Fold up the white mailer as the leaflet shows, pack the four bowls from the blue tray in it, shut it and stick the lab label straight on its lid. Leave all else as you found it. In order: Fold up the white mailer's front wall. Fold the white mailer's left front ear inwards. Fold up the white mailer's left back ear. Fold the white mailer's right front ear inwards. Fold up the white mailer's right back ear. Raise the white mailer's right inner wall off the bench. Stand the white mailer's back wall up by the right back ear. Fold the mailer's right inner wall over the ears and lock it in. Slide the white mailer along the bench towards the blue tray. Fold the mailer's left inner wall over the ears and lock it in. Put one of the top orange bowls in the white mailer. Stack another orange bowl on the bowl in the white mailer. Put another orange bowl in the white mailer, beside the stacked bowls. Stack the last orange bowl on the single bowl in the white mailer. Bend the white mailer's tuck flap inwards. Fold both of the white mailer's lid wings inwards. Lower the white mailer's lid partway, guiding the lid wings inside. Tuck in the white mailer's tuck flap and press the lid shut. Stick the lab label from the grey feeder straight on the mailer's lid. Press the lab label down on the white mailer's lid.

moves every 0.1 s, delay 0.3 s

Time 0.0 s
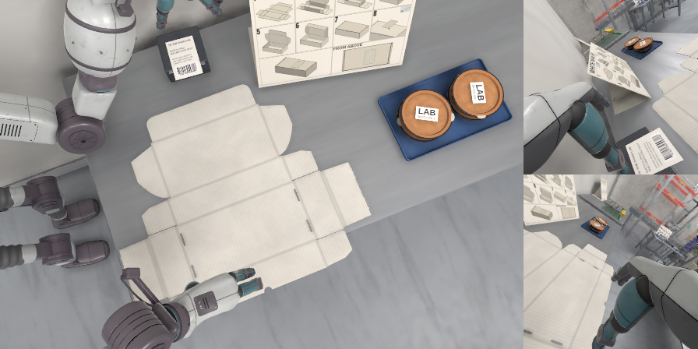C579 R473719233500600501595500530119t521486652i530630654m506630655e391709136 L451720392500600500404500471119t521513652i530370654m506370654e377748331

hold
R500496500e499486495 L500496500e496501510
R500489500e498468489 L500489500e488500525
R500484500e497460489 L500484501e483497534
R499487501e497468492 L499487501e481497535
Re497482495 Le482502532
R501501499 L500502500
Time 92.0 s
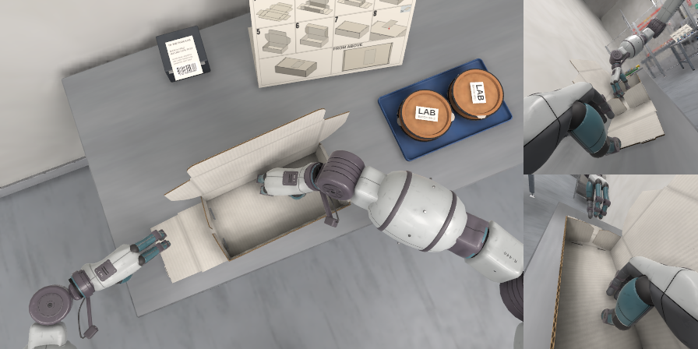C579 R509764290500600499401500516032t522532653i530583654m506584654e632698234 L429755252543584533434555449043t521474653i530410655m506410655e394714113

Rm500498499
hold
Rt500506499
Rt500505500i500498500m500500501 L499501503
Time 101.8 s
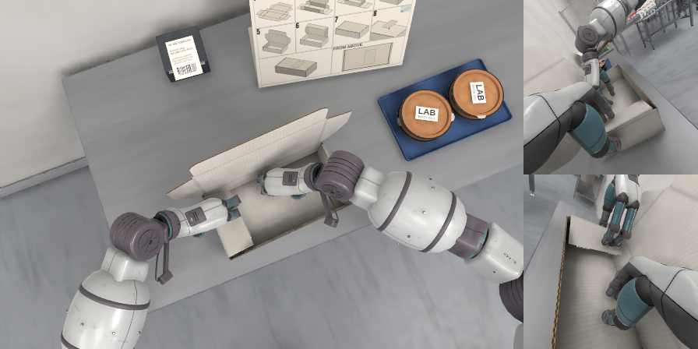C579 R509764290501600499401502516031t520530653i530580654m506583654e631698234 L470751272508600504411509455044t522474653i530410655m506409654e408702155

Lm500501501
hold
Rt502507499i500501500m500498500 L500505502500500501500i500503500m500499500
Rt503516497i500495499m500495499 L500510501502501504500i500505500
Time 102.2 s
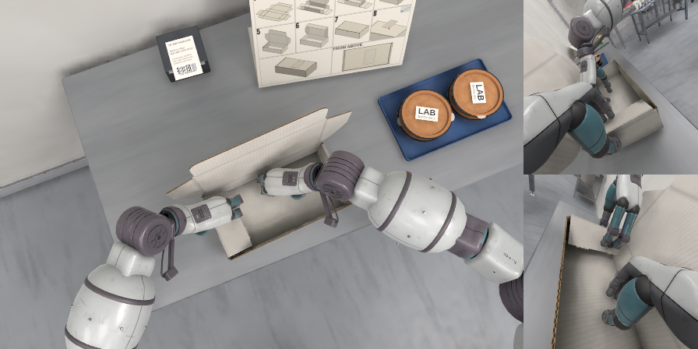C579 R509764290501600499401502516031t520530653i530580654m506583654e631698234 L469751272506600504411507456044t522474653i530410655m506409654e408702156

Rt504525494i500489497m500493498 L500515500503502507500i500506500
Rt504529491i500486496m500493497 L500517500503502509500t500497500i500502500m500502500e498496499
R497505497500502503500t504527492m500494498 L499516500505501508500t500494499i500501499e496497496
R490478491501508505500i500495499 L497514499509501505500t500494499i500502499m500503499e492503487
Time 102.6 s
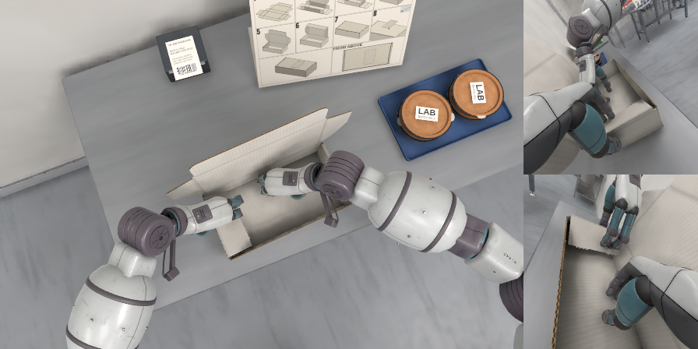C579 R509764290502600499401502516028t520532653i530579653m506580654e631698234 L470753272502600506410505457043t522474653i530414655m506409654e408702155

R483453486501516507500t501507499m500498501 L496513497513501503500t500494499i500503499m500503499e489508479
R472448482498524509500t501507498i499494499m500497500e505496499 L497510494515501503500i500503500
R468463483495525508500t499485506i500509504m500505503e493509499 L498509494513501503500t500496500m500502500
R480486492497516505500t499486505i500505503m500503503 Lt500495499i500504499m500502500
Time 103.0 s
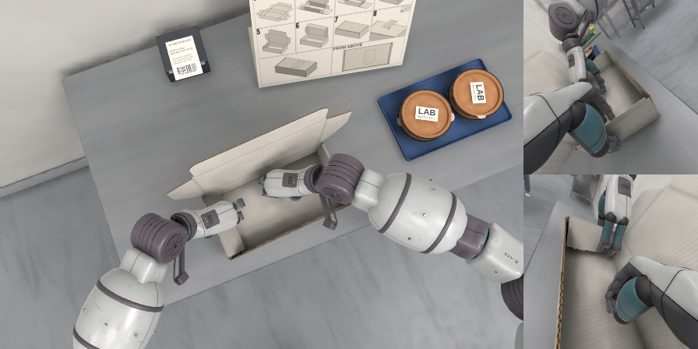C579 R508762288500600499402500521000t522555647i530569651m506573651e633697233 L469759272493599513409499459037t522471652i530416654m506411654e406702153

R493498500t500495502i500503501m500502501 L499506501502500500500t500494499i500505499m500502500
Rt500496501i500499500m500499500 Lt501494499i500506499m500503500
Lt501493499
Ri500501501m500500501 Lt501491499i500506499m500502500
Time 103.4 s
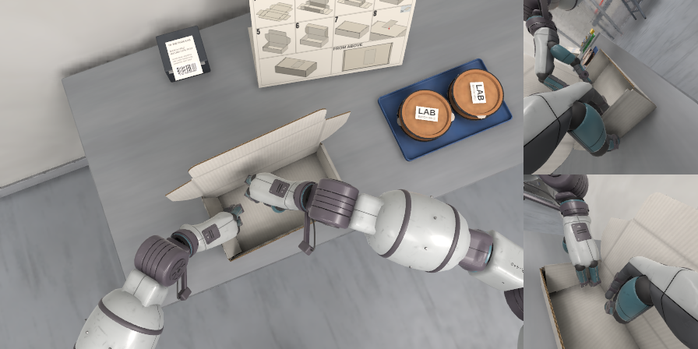C579 R496745282489599497413492549009t521545652i530575654m506575654e633697233 L468761270490595530408503460031t522467652i530417654m506414654e402704145

Lt501489498i500507499m500502500
Lt501488498i500508499m500503500
R500501501 L500501501t501488497i499509498m500503499
Lt502487497i499510497m500503499
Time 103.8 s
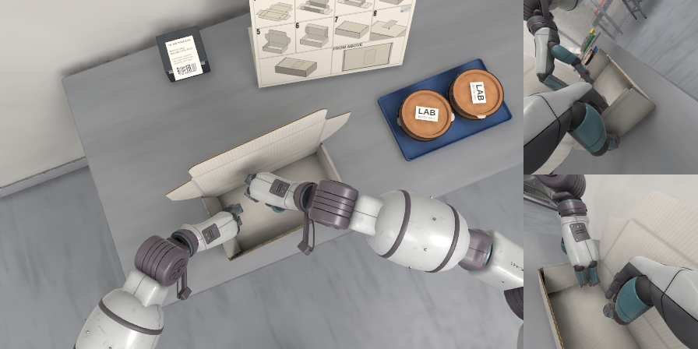C579 R497745282489599498414491550012t521542653i530574654m506574654e633697233 L468761271490595530409503460028t521467652i530419654m506417654e402704145

R500500500 Lt502486497i499512497m500503499
Lt502486497
Lt503485496i500513496m500503499
Lt503484496i500515496m500503500
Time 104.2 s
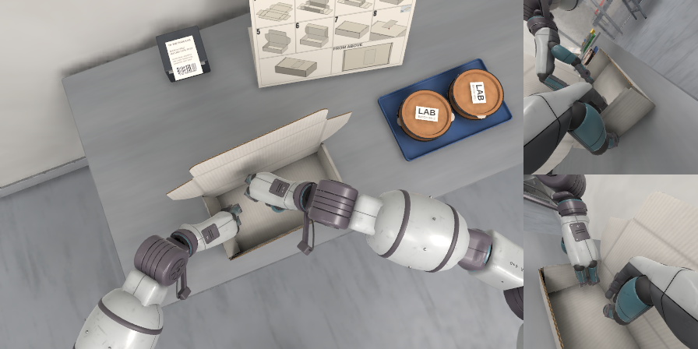C579 R497746282489599497414491550013t521542653i530575655m506575655e633697233 L468761271490595530409503460023t521464652i529420654m506420653e402704145

R498499500500502501500 L500500500501500501500
R486489496497511503500 L500501498507500503500t503482495i500516495m500504499
R473479491495521506500 L500502496514500505500t503481495i500517495m500505499
R466474487494525507500 L500502494517501506500
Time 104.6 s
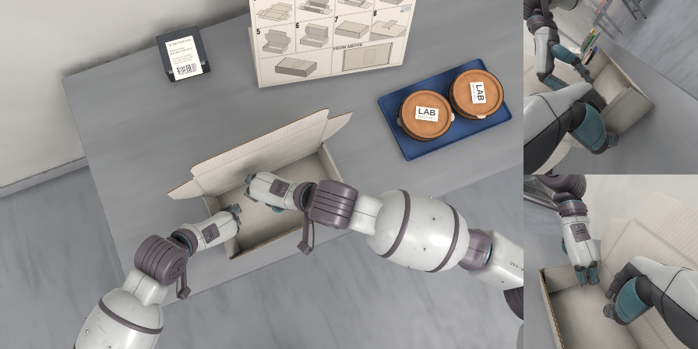C579 R497745282489599498414491550013t521542653i530575655m506575655e633697233 L468761271490595530409503460020t521462652i530421654m506422653e402704145

R464476487495526507500 L500502493517501506500t504481494i499518494m500505498
R462483488496521506500e466506505 L500501495515500506500t504480494i499519494m501506498
R460493488497515504500e462506505 L500501497512500505500
R457506488499508502500e460508503 L499500498510500505500
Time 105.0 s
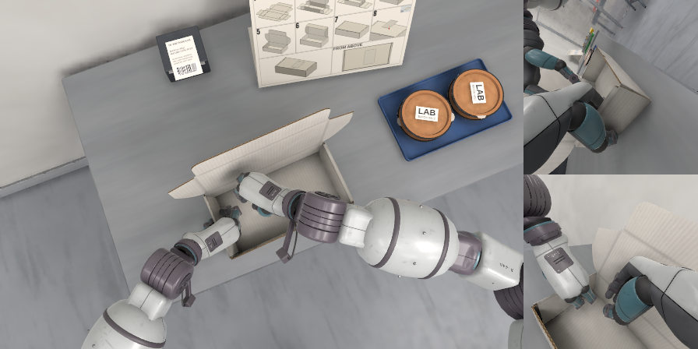C579 R486737279479598494433490573013t521542653i530575655m506575655e624700235 L467761270483587547408504461014t521458652i531423654m506424653e399707137

R459515489e462511501 L498502497509499505500t504480493i498518493m500505498
R474512493 L498500499506499503500
R491505497
L501498500501500501500
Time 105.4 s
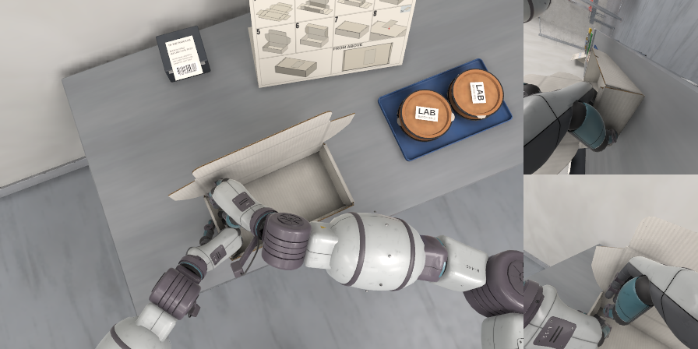C579 R471735274474596495448490585013t521542653i530575655m506574655e612702236 L467761270478577560408503461010t521457652i531426654m506426653e398709132

L502500500t506480493i500516494
hold
Rm499501500
R499500500
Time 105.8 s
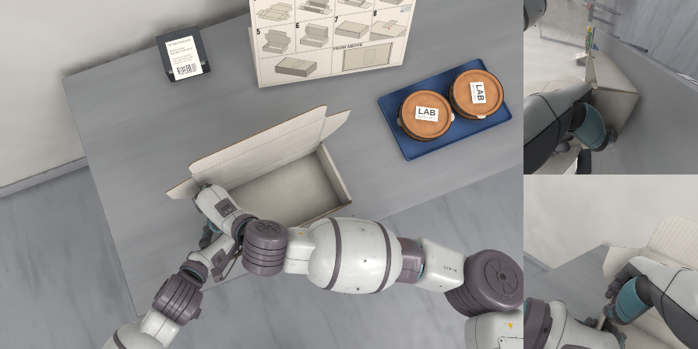C579 R464738273474596496448490585013t521542653i530575655m506574655e606704236 L467761269475573563408502460009t520456652i529427654m506427652e398711130

L500499499
R499499500 L500499498
L500499498
Rm501501500
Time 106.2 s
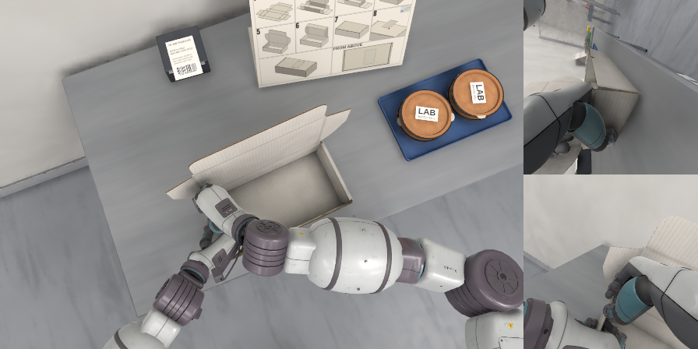C579 R464738273474596496448490585013t521542653i530575655m505574654e606704236 L466761269475573563408502460009t521456652i529427654m506427652e398711130

hold
hold
R500510499
R500519499
